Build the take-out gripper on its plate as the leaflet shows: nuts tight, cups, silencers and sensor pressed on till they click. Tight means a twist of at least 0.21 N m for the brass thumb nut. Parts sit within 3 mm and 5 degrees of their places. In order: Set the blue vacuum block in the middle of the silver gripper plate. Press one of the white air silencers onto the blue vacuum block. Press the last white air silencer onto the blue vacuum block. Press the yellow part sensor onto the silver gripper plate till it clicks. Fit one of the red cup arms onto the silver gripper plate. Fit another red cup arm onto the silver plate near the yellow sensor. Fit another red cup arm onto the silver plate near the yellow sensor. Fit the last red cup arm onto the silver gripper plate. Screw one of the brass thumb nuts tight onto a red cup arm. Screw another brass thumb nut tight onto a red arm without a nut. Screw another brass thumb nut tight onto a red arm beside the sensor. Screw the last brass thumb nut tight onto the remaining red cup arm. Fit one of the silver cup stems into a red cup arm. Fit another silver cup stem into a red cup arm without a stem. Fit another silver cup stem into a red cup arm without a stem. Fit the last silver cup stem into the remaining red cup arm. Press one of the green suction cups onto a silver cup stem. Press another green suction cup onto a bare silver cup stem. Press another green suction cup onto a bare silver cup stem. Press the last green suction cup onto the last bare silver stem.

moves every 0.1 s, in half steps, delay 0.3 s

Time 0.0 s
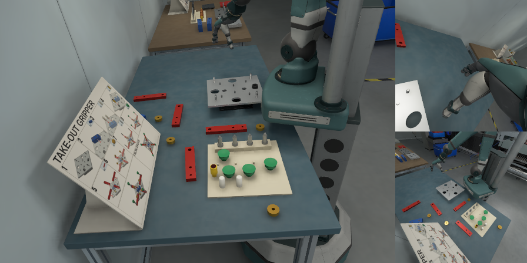C537 R519610557499600500444500583096t515488623i521606624m504606625e581507476

hold
R500496500
R500484500e500484500
R500468500e500466500
R500454500e501456498
R500448500e504456495
R500448500e504456495
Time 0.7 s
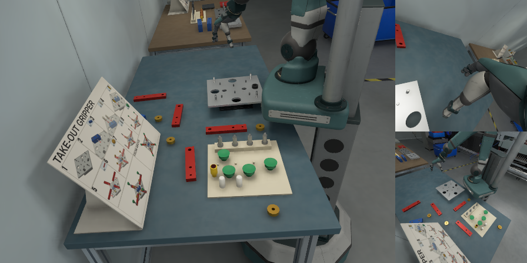C537 R519607557499600500444500583096t515488623i521606624m504606625e581507475

R500452500e501456498
R500456500e500456500
R500458500e499456502
R500458500e499456502
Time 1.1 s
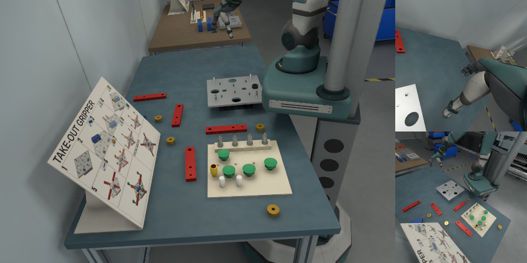C537 R519597557499600500444500583096t515488623i521606624m504606625e581497475

R500460500e497456503
R500470500e495456509
R500486500
hold
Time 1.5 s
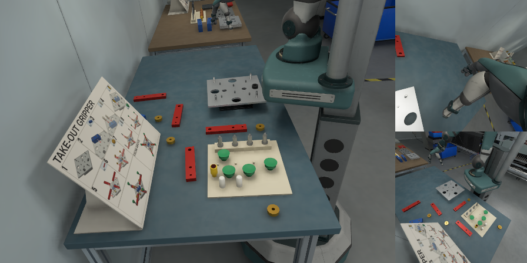C537 R519588557499600500444500583096t515488623i521606624m504606625e581488475

hold
hold
hold
R464514494503490503500t500504501i500496501m500495500
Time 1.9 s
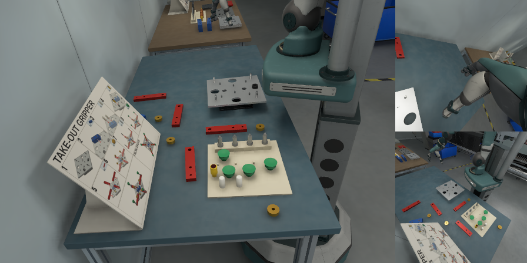C537 R519585557499600500444500583096t515488623i521606624m504606625e581483476

R425528485505480504500t500506501i500493501m500499500
R404536478507474504500t500508502i500495501m500497500
R400536470506474506500t500506500i500496500m500495500
R400534464506474508500t500505500i500495500m500495500
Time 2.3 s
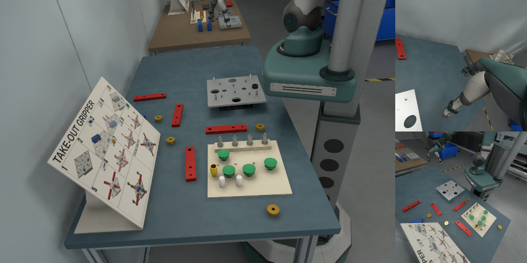C537 R515587556498600501440498580096t515490624i521603625m504604625e580483477

R400536458506474508500m500495500
R399538455508476509500m500495500
R403538450505476510500t500506500i500497500m500498500
R418540436505476510500t500515501i500491501m500496500
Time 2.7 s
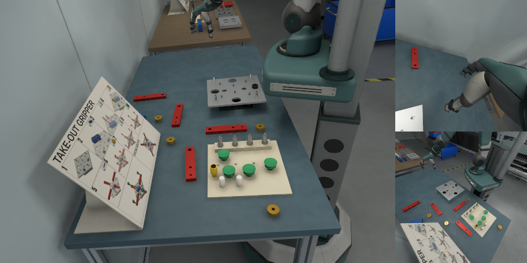C537 R495594550494600505427493568084t515498624i521595626m504599625e570483487

R432542422507476511500t500499500i500501500m500498500
R437544417507476511500
R435544419505476510500t500492499i500505499
R425544428504478512500
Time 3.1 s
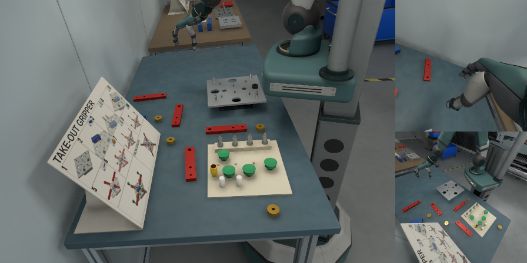C537 R477603540488599507417486554070t515507625i521589626m504595625e558486494

R416542437504480512500
R409542444504480512500
R409542444503482510500
R411542444502484511500
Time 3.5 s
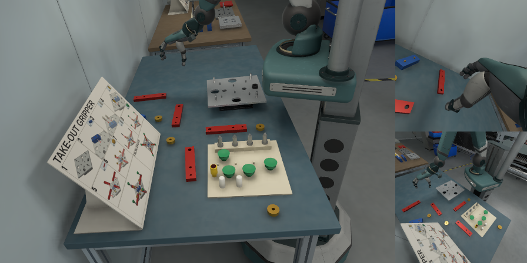C537 R463612525479597509411478539080t515500624i521594625m504594625e545490495

R411542444502484511500
R412542447502484511500
R412542447502486511500
R412542447502486511500
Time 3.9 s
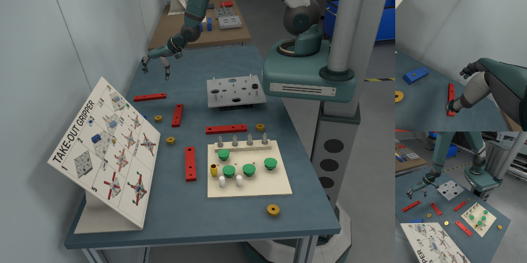C537 R445620515472596508408471527080t515499624i521594625m504594625e529499495

R418546449502488511500
R443556464501492509500
R470562481501496504500
R490542492
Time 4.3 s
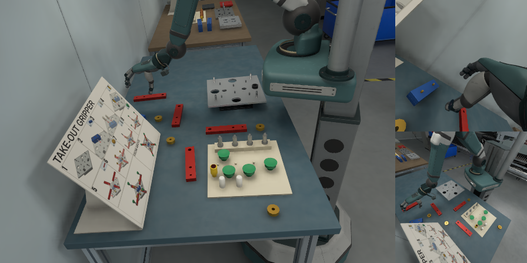C537 R427629504465593507408464517080t515499624i521594625m504594625e515511493

hold
hold
hold
hold
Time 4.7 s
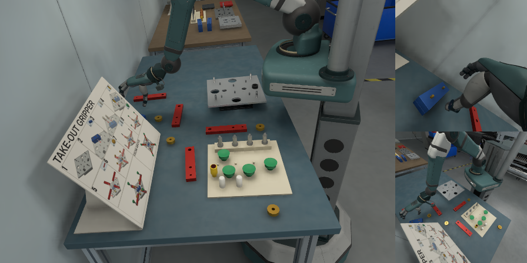C537 R421639501462592506409462514080t515499624i521594625m504594625e506522491

R499524497
R499548496
R496560492500498500500
R494554487
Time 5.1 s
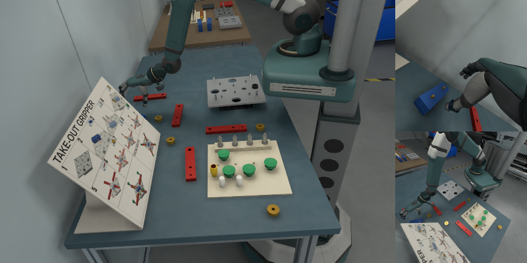C537 R421639501462592506409461514080t515499624i521594625m504594625e506522491

R489532471499494502500
R484512454501492503500
R476500445502490501500
R472500446500490500500
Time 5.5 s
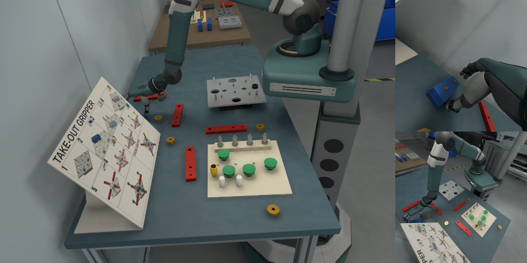C537 R420651498462592505409461513080t515499624i521594625m504594625e501531491

R468500451500492500500
R469500460501492498500
R486498480506492494500
R504496499513490487500
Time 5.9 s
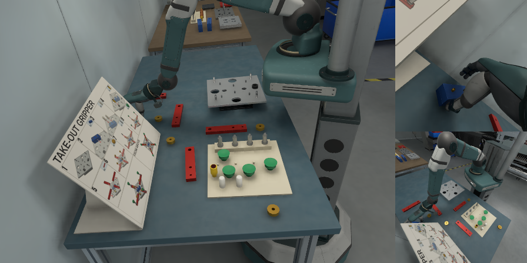C537 R415651488461592503408461506080t515499624i521594625m504594625e499534486

R510498508518488483500
R504502508519486481500
R500504506520484479500
R498502506520484479500
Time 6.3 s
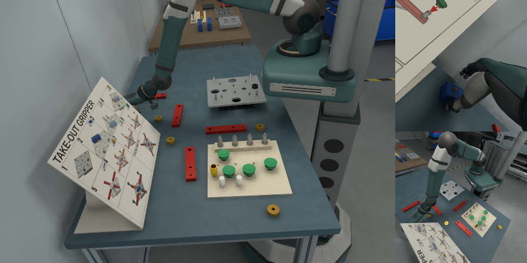C537 R413651485466594507406467498080t515499624i521594625m504594625e499534484

R500502506518482479500
R499504508518482479500
R499504508518482479500
R500504506515482480500
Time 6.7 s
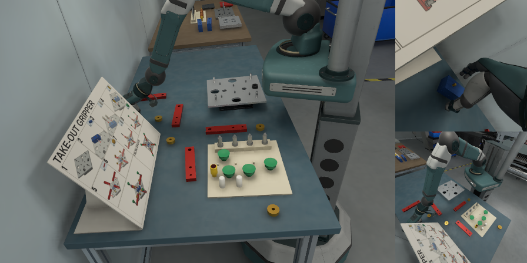C537 R414652486479596517403482483080t515499624i521594625m504594625e500532484

R499502504511488487500
R499500502
hold
hold
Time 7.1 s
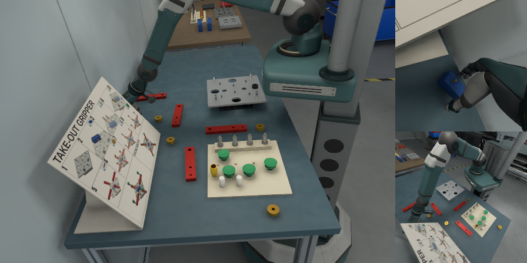C537 R414653488490596527405499469080t515499624i521594625m504594625e500533484

hold
R501504496t500506500i500494500m500495500
R502506494498500499500
Rt500506500i500494500m500495500
Rt500506500i500494500m500495500
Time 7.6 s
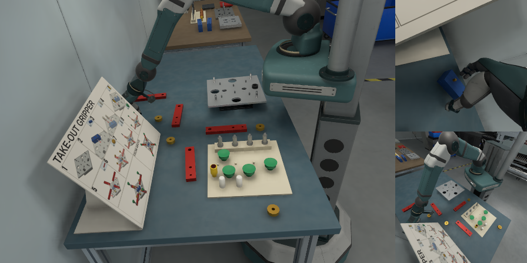C537 R414653488491596528405500468080t515499624i521594625m504594625e500533484

Rt500506500i500494500m500495500
Rt500505500i500494500m500495500
Rt500505500i500495500m500495500
Rt500505500i500495500m500495500
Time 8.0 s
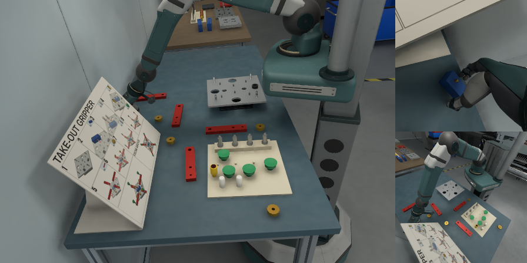C537 R414654488491596527405500469066t515506624i521587625m504588625e500533484

Rt500504500i500495500m500495500
Rt500504500i500495500m500495500
Rt500504500i500495500m500495500
Rt500504500i500495500m500495500
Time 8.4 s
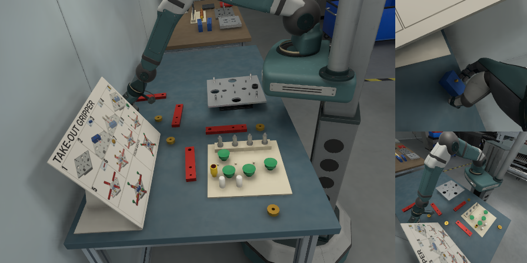C537 R414654488491596527405500469053t515512624i521580625m504582625e500533484

Rt500504500i500496500m500495500
Rt500504500i500496500m500495500
Rt500504500i500496500m500495500
Rt500504500i500496500m500495500
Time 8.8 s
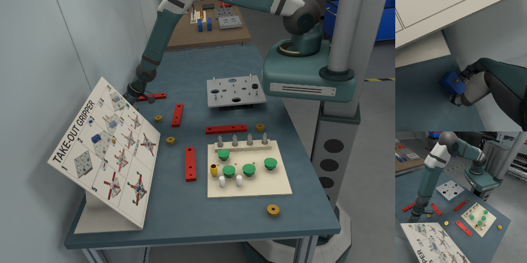C537 R414654488491596527405500469042t515517624i521574625m504576625e500533484

Rt500504500i500501500m500495500
Ri500498499m500499499
Rt501513497i500491498m500496498
Rt502523494i500485496m500493497
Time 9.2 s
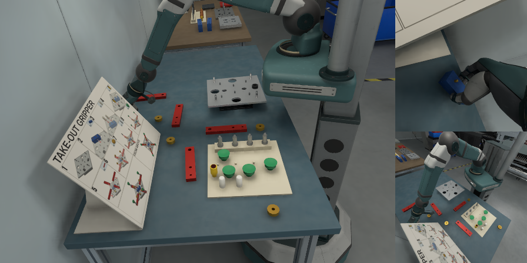C537 R414654488491596527405500469034t515521624i521570625m504570626e500533484

Rt502525493i499484496m500491497
Rt502525492i499483495m500490497
R502494501
R505466504500502500500
R511438510
R537440534500506500500
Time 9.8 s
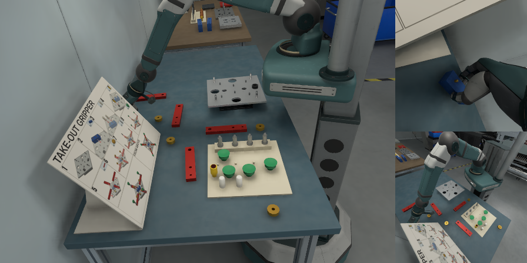C537 R414654488491596527405500469030t515523624i521568625m504569625e500533484

R564460560500512500500
R578476575500516500500
R583484579500516500500
R585488580501518498500
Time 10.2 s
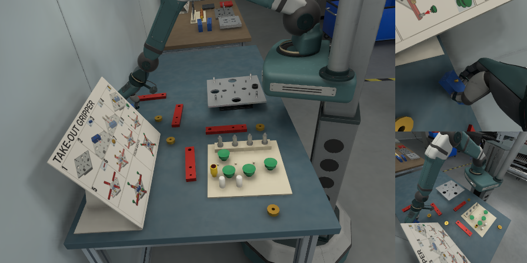C537 R420644492492596527404500472030t515523624i521568625m504569625e504525485

R583488579501518498500
R582486581500518500500
R584486582500520500500
R584488582501522498500
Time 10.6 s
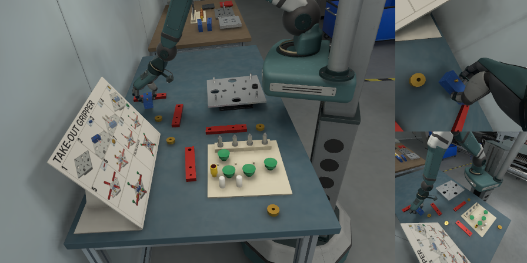C537 R437641508495596528401500484030t515523624i521568625m504569625e511515492

R584488582501522498500
R584488583501522498500
R585488584501524498500
R586488582500524500500
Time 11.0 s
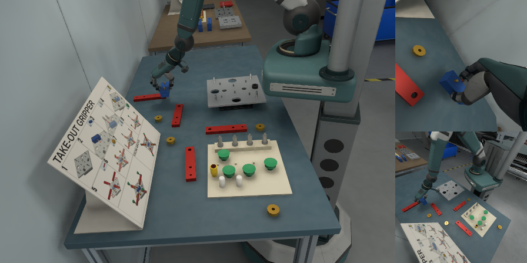C537 R454638524499596528400500498030t515523624i521568625m504569625e519509499

R586488582500526500500
R585490584501526498500
R585490584501526498500
R585490586501528498500
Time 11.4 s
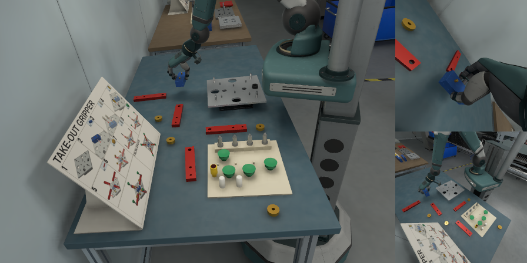C537 R471636540504596528401500515030t515523624i521568625m504569625e527504507

R584490588500528500500
R584490588502528501500
R585490584501528498500
R589490581501528498500
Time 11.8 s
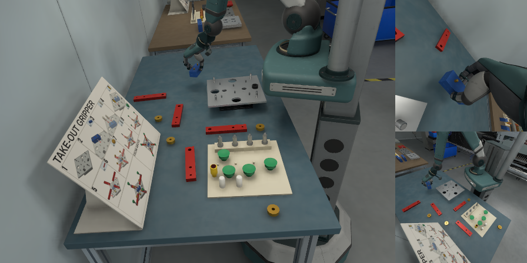C537 R488634556510596526406500534030t515523624i521568625m504569625e536501514

R591490580501528498500
R593490580503528499500
R591490582503528499500
R585490580501526498500
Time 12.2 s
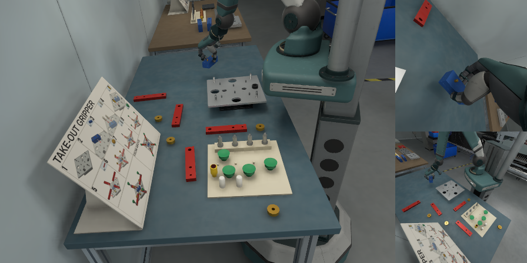C537 R505632572515596524415500552030t515523624i521568625m504569625e545500520

R577490573501522498500
R550494546500514500500
R523496520
hold
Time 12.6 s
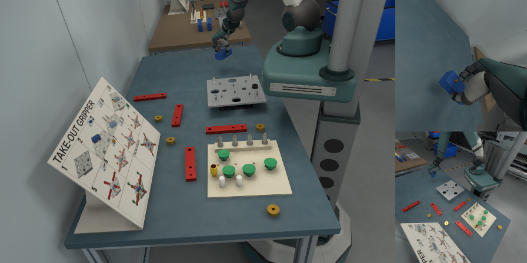C537 R522630588519596521426500567030t515523624i521568625m504569625e553500525

hold
Rt501525493
R502500501500500500500
hold
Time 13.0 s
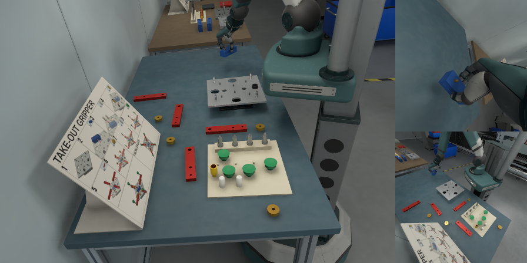C537 R527630592520596520429500570030t515523624i521568625m504569625e556500527

hold
hold
B498500503
B494500511
R502498501 B487500522
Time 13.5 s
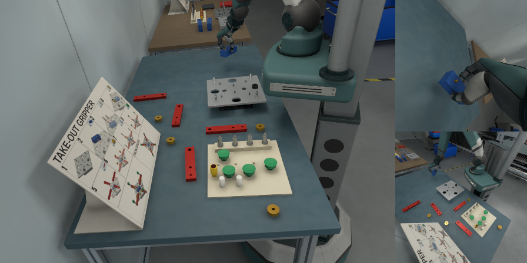C537 R527630592520596520429500570030t515523624i521568625m504569625e556500527

R503498499 B479499535
R501498498 B472499546
B466498556
B462498564
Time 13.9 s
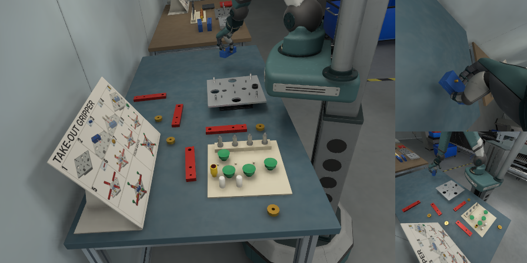C537 R526630589520596521427500568030t515523624i521568625m504569625e557500525

R501498498 B458497571
B454497575
B452497579
B451496580
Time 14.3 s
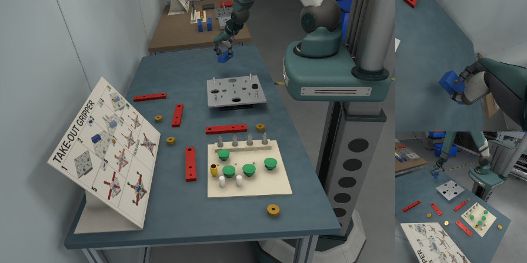C537 R521630573516596523417500556030t515523624i521568625m504569625e562500515

B452496581
B453496577
B457497571
B460497565
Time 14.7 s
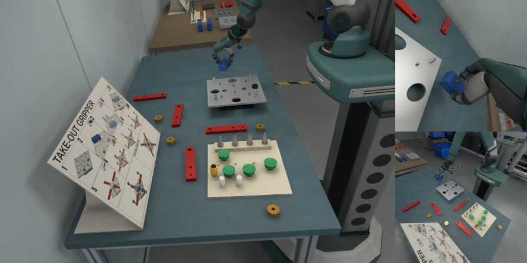C537 R520630550510596527407500536030t515523624i521568625m504569625e573500502

B465498558
B470498548
B477499537
R497500501 B484499526
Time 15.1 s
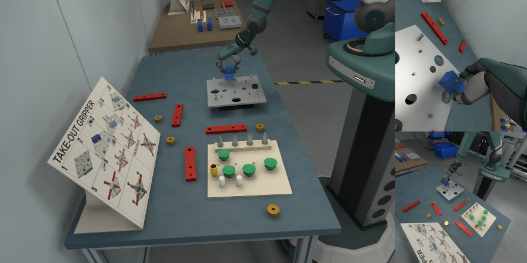C537 R523630528504596528401500515030t515523624i521568625m504569625e585500493

B492499515
R499500502
hold
hold
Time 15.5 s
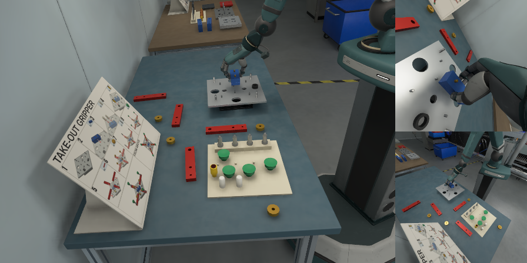C537 R528630516501596528400500503030t515523624i521568625m504569625e593500489

hold
R493518496500498500500 B500500500
R486536491500496500500
R488530492
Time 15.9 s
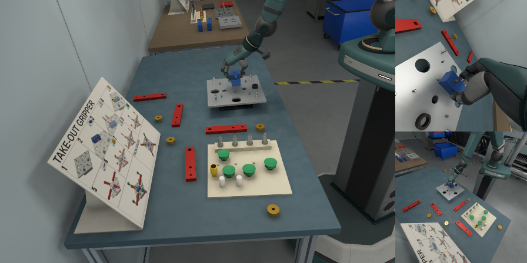C537 R528630516501596529400500503030t515523624i521568625m504569625e593500489

R497510497
hold
hold
R498500499
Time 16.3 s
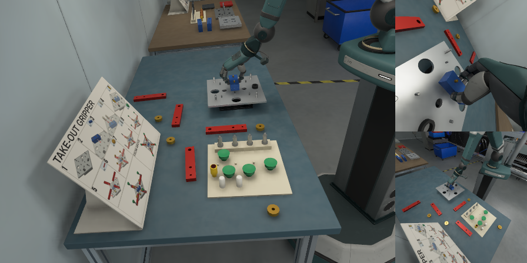C537 R526635515501596529400501501030t515523624i521568625m504569625e589504490

hold
hold
hold
hold
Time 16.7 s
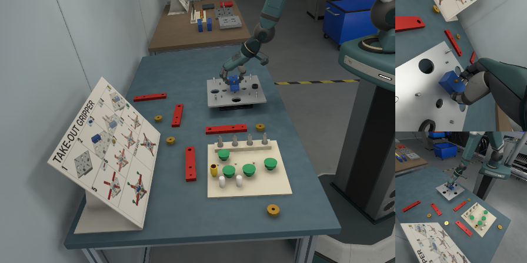C537 R526635515501596529400500501030t515523624i521568625m504569625e589504490

hold
R500496500
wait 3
R501502498
R501506498
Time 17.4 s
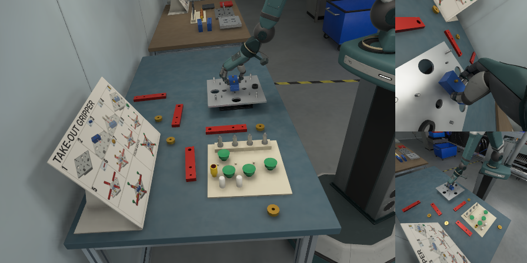C537 R526635514501596529400500501030t515523624i521568625m504569625e589504489

R503508499
R503510499
R501510498
R500510500
R500510500
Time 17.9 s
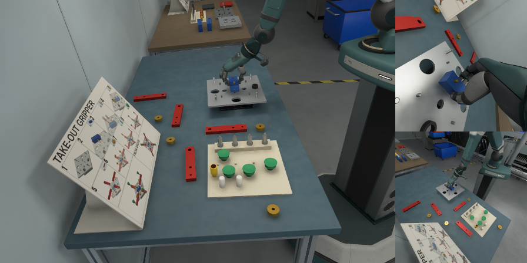C537 R526636514500596529400500501030t515523624i521568625m504569625e588504490

R500512500
R500508500
hold
R500500500
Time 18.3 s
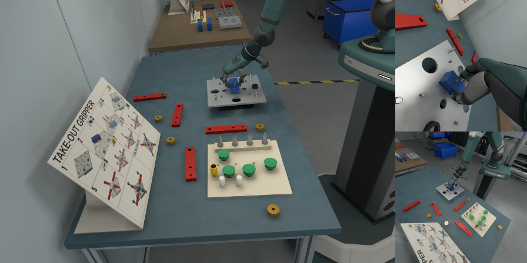C537 R526639514501596529400500501030t515523624i521568625m504569625e586506490

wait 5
Rt501513497i500492498m500496499
Rt500499500i500499500m500499500
R500498500t500498500i500502500m500502500
Rt500496500i500504500m500504500
Rt500494500i500509500m500509500
hold
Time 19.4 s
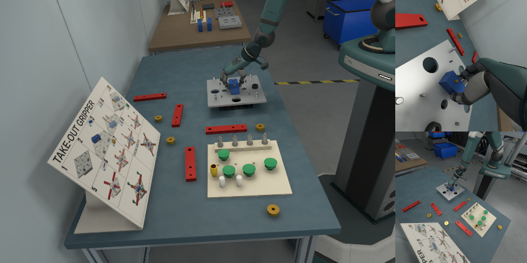C537 R526639514500596529400500501033t515521624i521568625m504569625e586506490

Rt500497500
hold
Rt501501500
hold
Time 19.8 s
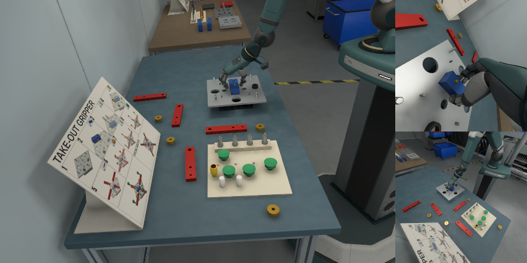C537 R526639514500596529400500501047t515515624i521577625m504577625e586506490

hold
hold
R500472500
R500448500
R503456499
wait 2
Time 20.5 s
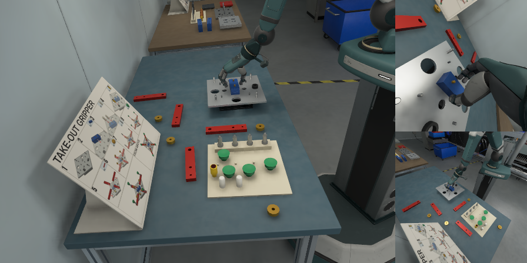C537 R525636514500596529400500501047t515516624i521578625m504578625e587505490

hold
hold
R500498500t500497501i500504501m500501500
Rt500488501i501513502m501508501
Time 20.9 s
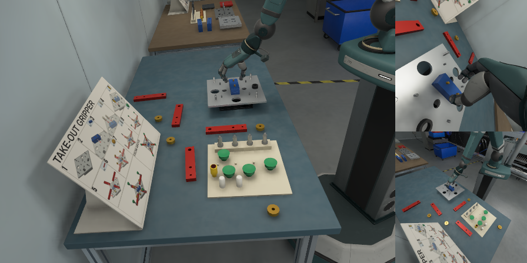C537 R526632514501596528400500501047t515516624i521578625m504578625e591501488

Rt500479500i502522500m502518501
Rt500478499i503521498m502524500
Rt500483498i502512498m502520499
Rt500491498i501507498
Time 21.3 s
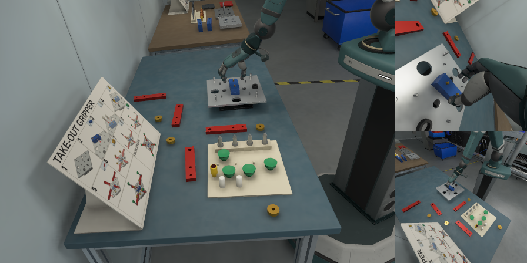C537 R526632514501596528400500501061t515509625i521587627m504583626e591501488

hold
hold
Ri500501500
hold
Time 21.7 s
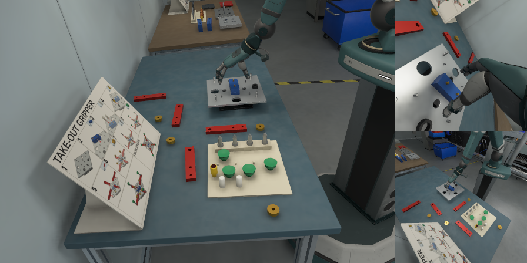C537 R526632514500596529400500501096t515489623i524604624m507606626e591501488

hold
R498502461497494501500t500504501i500497501m500498500
R495502422496488501500t500517501i500485501m500488499
R492502400493486502500t500516501i500485501m500488500
R492502394493486502500t500513500i500488500m500488500
